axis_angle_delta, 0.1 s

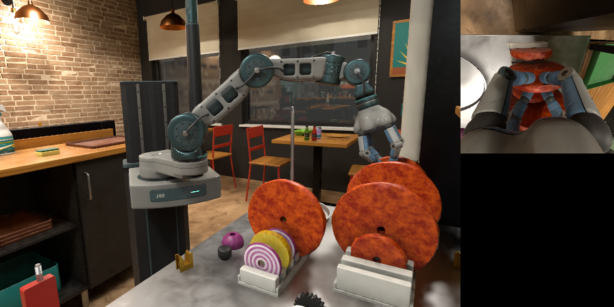R 466 584 189, 27 21 -94, 96 -13 25, 20, tips 0 -18 156, 18 0 156, 0 21 156, -21 0 156. Base. Camera 1122 -96 382, -93 31 -19, 32 95 -3

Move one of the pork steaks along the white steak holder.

position: 0.0 0.0 -1.3; rotation: 0.84 -0.50 0.20 0.2; gripper: 0.5; thumb: 0.0 2.5 -1.5; index: -4.0 0.1 -3.1; middle: -0.2 -4.1 -3.3; ring: 4.0 0.1 -3.1
base: 0.0 0.0 0.0
